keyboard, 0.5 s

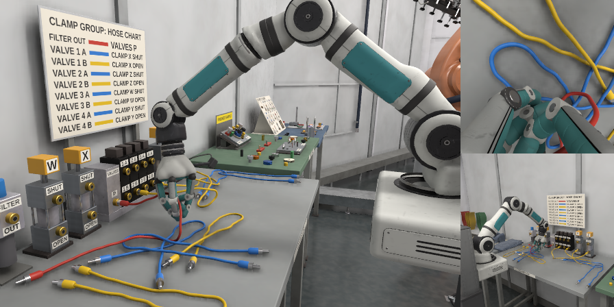R -123 342 835, 13 97 -21, -65 -7 -76, 12, tips 0 -6 145, -20 7 93, 15 22 147, -6 7 147, 12 4 124. Base. Camera 393, 0 22 98, 100 -1 0

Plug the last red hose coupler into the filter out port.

> d1 f6 z11 thumb 0 -8 1 middle 6 8 0 ring -6 8 2
